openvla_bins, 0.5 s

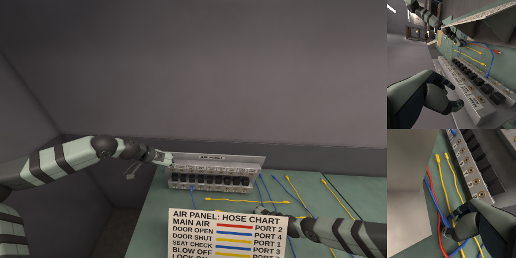R 326 466 655, 8 82 57, -46 -48 75, 10, tips 12 23 104, 13 55 106, 5 36 62, -9 34 55. L -112 157 574, 5 42 91, -99 -6 8, 16, tips 12 -19 104, 13 -60 106, 5 -36 62, -9 -34 55. Base. Camera 1593, 0 -82 -58

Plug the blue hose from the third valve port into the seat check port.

128 128 128 128 129 127 5 128 131 128 129 122 128 128 128 128 128 128 128 128 128 128 128 128 128 51 128 128 128 128 128 128 128 128 128 128 128 128 128 128 128
